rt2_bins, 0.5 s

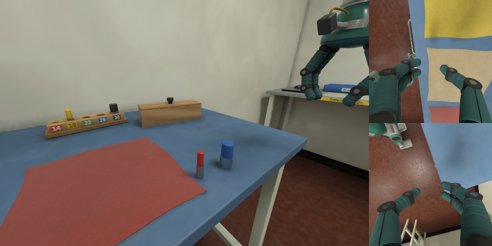R 282 -454 1005, 2 1 -100, 97 -23 2, 41, tips 0 -30 145, 12 28 147, -12 29 146. L 298 361 969, 0 3 -100, 100 0 0, 38, tips 0 28 146, 12 -27 147, -12 -27 146. Base. Head -31 20. Camera 186 -49 1052, 80 -49 -34, -52 -85 0

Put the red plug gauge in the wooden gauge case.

0 145 158 128 128 128 191 193 128 133 127 128 124 127 128 125 128 128 128 128 128 128 128 177 128 128 128 128 128 128 128 128 128 128 128 128 128 128
